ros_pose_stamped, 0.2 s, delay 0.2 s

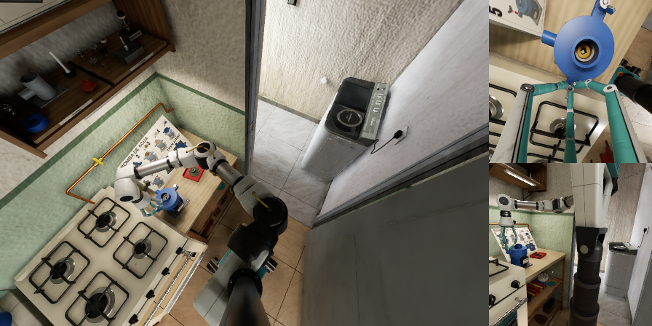R 550 54 964, 0 0 -100, -100 3 0, 11, tips 0 -12 199, 9 6 199, -12 6 199. Base. Camera 17 -53 1985, 28 -36 -89, -78 -62 0
pose: {position: {x: 0.5502, y: 0.0544, z: 0.9638}, orientation: {x: 0.697, y: -0.717, z: -0.003, w: 0.000}}
gripper: {position: 0.0112}
thumb: {thumb_x: 0.0000, thumb_y: -0.0115, thumb_z: 0.1988}
index: {index_x: 0.0093, index_y: 0.0060, index_z: 0.1989}
middle: {middle_x: -0.0120, middle_y: 0.0060, middle_z: 0.1989}
base: {forward: 0.0000, left: 0.0000, turn_left: 0.000}

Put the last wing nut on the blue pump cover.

pose: {position: {x: 0.5509, y: 0.0542, z: 0.9632}, orientation: {x: 0.555, y: -0.832, z: -0.002, w: 0.000}}
gripper: {position: 0.0001}
thumb: {thumb_x: -0.0010, thumb_y: 0.0013, thumb_z: 0.1947}
index: {index_x: -0.0011, index_y: -0.0035, index_z: 0.1948}
middle: {middle_x: 0.0002, middle_y: -0.0057, middle_z: 0.1933}
base: {forward: 0.0001, left: 0.0000, turn_left: 0.000}
